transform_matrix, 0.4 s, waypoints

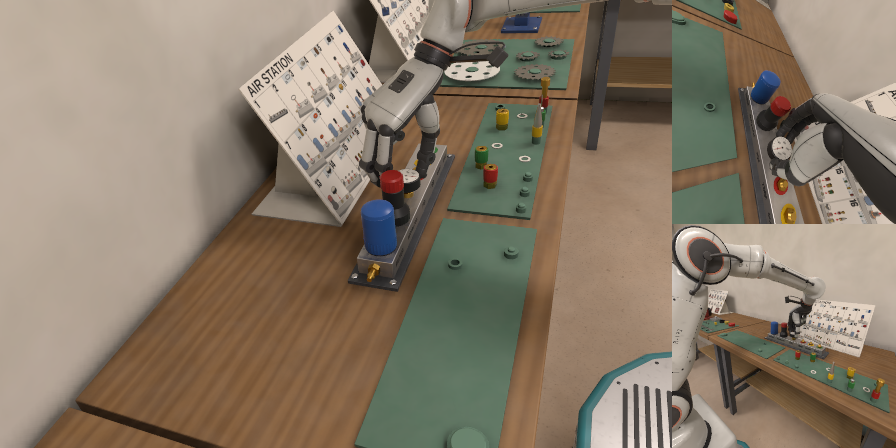R 664 -9 75, 0 0 -100, 63 77 0, 41, tips 21 36 176, 34 98 178, 9 98 178, -14 59 80, -31 59 73. Base. Camera 396 801 598, 38 -72 -58, -92 -37 -13
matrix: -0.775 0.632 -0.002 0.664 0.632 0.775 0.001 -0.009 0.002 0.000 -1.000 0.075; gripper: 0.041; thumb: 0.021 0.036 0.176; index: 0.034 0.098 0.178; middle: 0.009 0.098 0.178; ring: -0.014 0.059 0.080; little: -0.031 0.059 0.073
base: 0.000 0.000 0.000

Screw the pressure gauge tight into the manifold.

matrix: -0.494 0.870 0.003 0.663 0.870 0.494 -0.001 -0.007 -0.002 0.002 -1.000 0.075; gripper: 0.026; thumb: 0.023 0.061 0.169; index: 0.032 0.086 0.175; middle: 0.008 0.086 0.173; ring: -0.014 0.061 0.080
